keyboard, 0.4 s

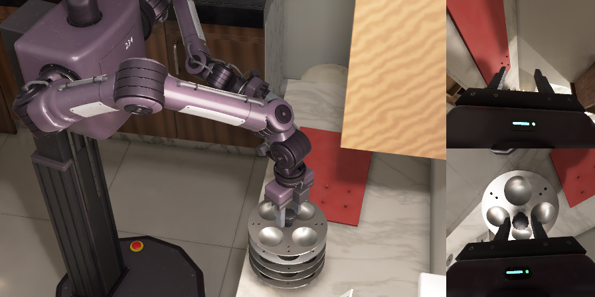R 99 1202 1039, 0 100 0, 73 0 69, 43. L 113 1242 1428, 81 26 -52, 22 -97 -14, 60. Base. Camera 1387, -3 69 72, 100 4 0

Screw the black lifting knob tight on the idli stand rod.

R> x39
